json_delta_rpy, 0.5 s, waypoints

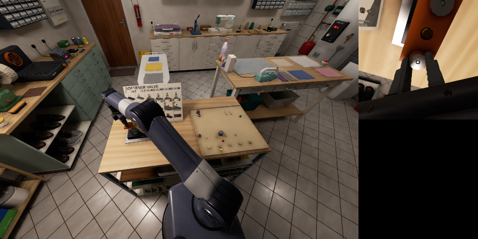R 559 420 145, -1 0 -100, -80 -60 1, 24. Base. Head -8 49. Camera 18 144 754, 65 -10 -75, -15 -99 0

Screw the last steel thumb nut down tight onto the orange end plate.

{"arm": {"position": {"x": 2.7, "y": -0.5, "z": -0.2}, "rotation": {"roll": -0.3, "pitch": -0.9, "yaw": -66.0}, "grip": 0.13}, "base": {"forward": 0.1, "left": -0.1, "turn_left": 0.0}, "head": {"pan": -0.1, "tilt": 0.0}}
